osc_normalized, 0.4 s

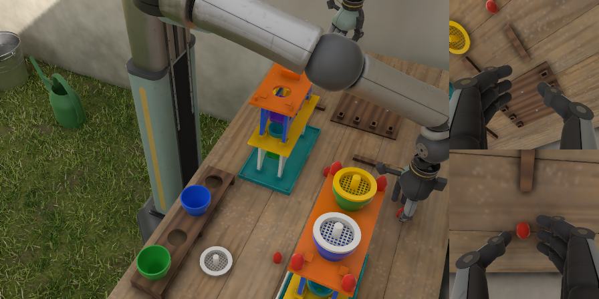R 632 -112 37, -1 4 -100, -12 99 4, 35, tips 0 -27 145, 23 26 146, 0 26 146, -23 26 146. L 334 334 144, 0 1 -100, 60 80 0, 36, tips 0 28 144, 23 -26 146, 0 -26 146, -23 -26 146. Base. Camera 530 -895 943, -31 62 -72, 90 44 -1

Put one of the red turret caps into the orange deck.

[-0.001, -0.002, -0.100, 0.000, 0.000, 0.000, 0.44, 0.000, 0.000, 0.000, 0.000, 0.000, 0.000, 0.000, 0.000, 0.000, 0.000, 0.000, 0.000, 0.000, 0.000, 0.000, 0.000, 0.000, 0.000, 0.42, 0.000, 0.000, 0.000, 0.000, 0.000, 0.000, 0.000, 0.000, 0.000, 0.000, 0.000, 0.000, 0.000, 0.000, 0.000]
